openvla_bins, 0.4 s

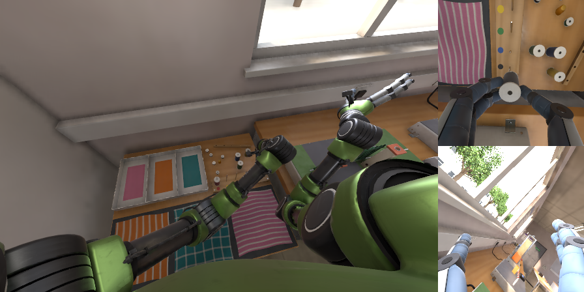R 549 -206 512, 69 -72 6, 21 13 -97, 126, tips 0 -75 146, 12 74 147, -12 74 147. L 195 83 713, 0 57 82, -17 -81 57, 22, tips 0 20 145, 12 -20 146, -12 -17 146. Base. Head -10 55. Camera 791, 0 -57 -82

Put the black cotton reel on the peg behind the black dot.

128 128 128 128 128 128 255 128 128 128 128 128 128 128 128 128 128 133 130 128 128 128 14 128 128 128 128 128 128 128 128 128 128 128 128 128 128
